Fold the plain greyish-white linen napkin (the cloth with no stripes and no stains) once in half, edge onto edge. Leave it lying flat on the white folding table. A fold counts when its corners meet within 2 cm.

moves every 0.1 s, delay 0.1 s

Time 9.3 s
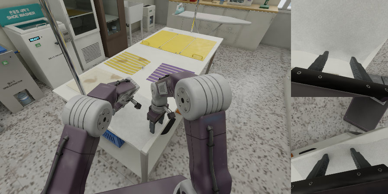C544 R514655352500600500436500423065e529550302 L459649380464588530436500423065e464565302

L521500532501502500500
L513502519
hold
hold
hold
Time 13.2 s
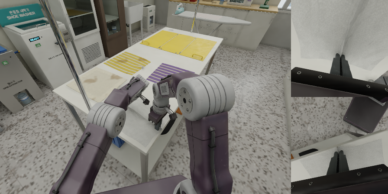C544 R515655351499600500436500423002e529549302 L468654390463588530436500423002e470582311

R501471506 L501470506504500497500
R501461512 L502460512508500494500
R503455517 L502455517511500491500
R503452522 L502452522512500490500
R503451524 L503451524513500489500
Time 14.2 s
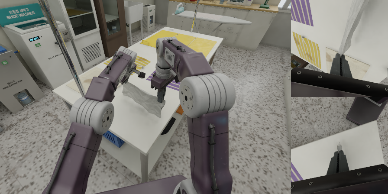C544 R518617366500600500436500423002e531551304 L470616406485582556441538429002e463572307

R500499499
hold
hold
hold
hold
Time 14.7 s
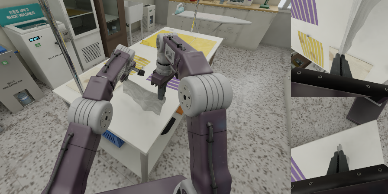C544 R518615367500600500436500423002e531551305 L471614407487581558442541430002e463571307

R493510491 L493511491497500503500
R486522482 L486523482494500505500
R481529476 L481530476492500507500
R479532475 L479532474491500508500
R479534475 L479534474490500508500
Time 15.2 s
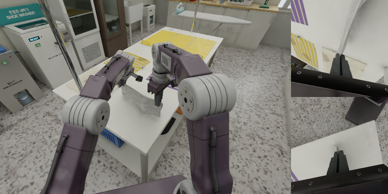C544 R513624362500600500436500423002e530549300 L466622401482583552439532427002e462567304

R480534475 L479535474490499508500
R480533474 L479534474490499508500
R480531474 L480532474490500508500
R481528476 L481529476491500507500
R483525479 L483525478492500506500
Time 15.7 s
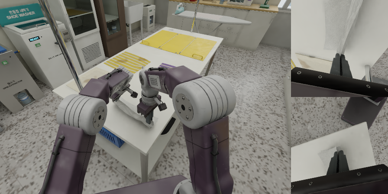C544 R503642349501600500436501423002e526547296 L455640388469588537436510424002e461565303

R486520482 L486520481495500504500
R488515485 L488516484
R490511487 L490511487
R492508489 L492508490
R496504493 L496504494
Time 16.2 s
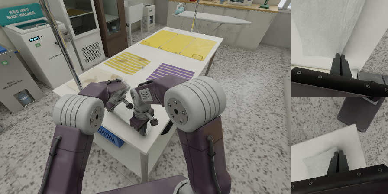C544 R495652340501600500436501423002e522548295 L448651379464588531436500424002e459564302

hold
hold
hold
hold
R499500499500500500520 L499499498500500500520
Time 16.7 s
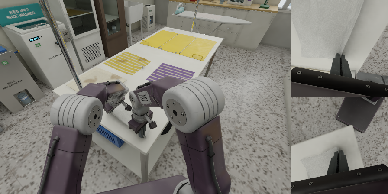C544 R494653339500600500436500423002e521548295 L447652378464588531436500423002e459563301

R498500497500500500534 L498499498500500500534
R497500494 L494499497
R496499492500500500517 L490499497500500500504
R496499490 L487500497
R495500488 L485500496
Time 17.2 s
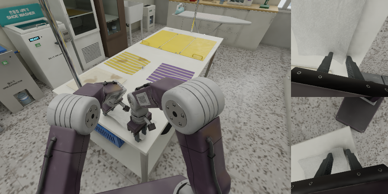C544 R493654336500600500436500423040e521548294 L444652377464588531436500423039e457562301

R493501487 L484500494
R492501486 L486501491
R490501486 L488501488
R490499487 L489499487
R492494488 L491494488
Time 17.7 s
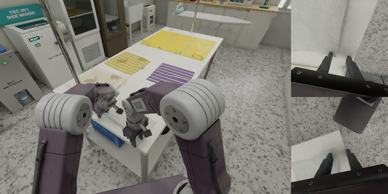C544 R489654330501600500436500423040e520547291 L436653373464588531436501424039e454560299

R494486490500500501510 L494486491500499500510
R498469496 L499470493
R502454502500500500520 L505456495499500500518
R509448510 L511448496
R515450517500500500505 L515448497500500500506
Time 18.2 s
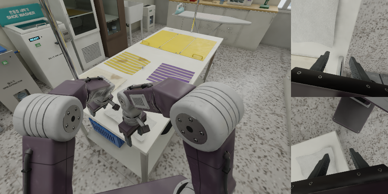C544 R487639328500600501436500423060e524544285 L435639370464588530436500423059e452554292

R521455525 L518452498
R523462527 L519458498
R516477519 L513474499
R507492507
R501499501500500499500
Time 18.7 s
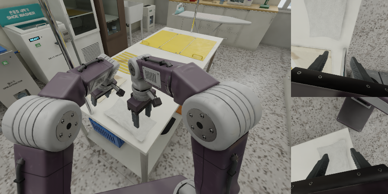C544 R496621339499600500436500423065e528543284 L443619369464588531436501423065e454550286

hold
hold
R501499499 L500499499
hold
hold
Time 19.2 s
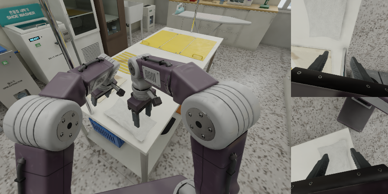C544 R496621339500600500436500423065e528543285 L443619369464588530436500423065e454550286

hold
hold
hold
hold
hold
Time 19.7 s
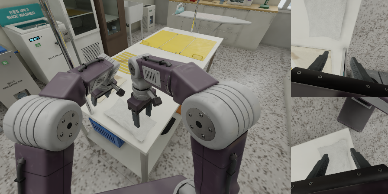C544 R496621339500600500436500423065e528543285 L443619369464588530436501423065e454550286

done
